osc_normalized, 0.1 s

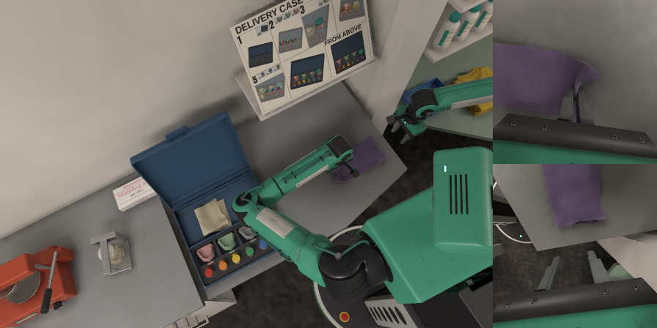R 417 -241 105, 0 14 -99, 100 0 0, 45. L 440 11 19, 1 -3 -100, 0 100 -3, 6. Base. Camera 55 383 1365, 39 -5 -92, -43 -89 -14

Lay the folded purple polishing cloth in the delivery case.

[0.000, 0.000, 0.000, 0.000, 0.000, 0.000, 0.18, 0.002, 0.008, 0.041, -0.052, 0.001, 0.000, 0.88, 0.000, 0.000, 0.000]
